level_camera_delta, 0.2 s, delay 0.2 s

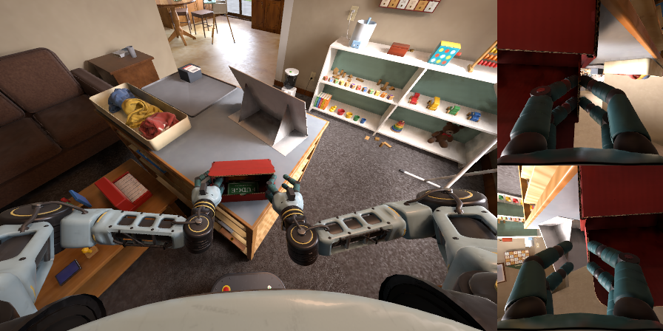R 103 472 289, -6 36 93, -100 -5 -5, 20, tips 19 -18 131, 19 18 131, -19 18 131, -19 -18 131. L -130 483 314, -6 36 93, -100 4 -8, 0, tips 19 5 131, 19 -8 131, -19 -9 130, -19 4 130. Base. Head -3 53. Camera 1418, 0 80 61, 100 0 0

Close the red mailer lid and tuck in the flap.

R535500509500496500501t500499500i500501500m500501499r500500500 L499501501499500500500t500481489i500529483m500527483r500476485 B500500500
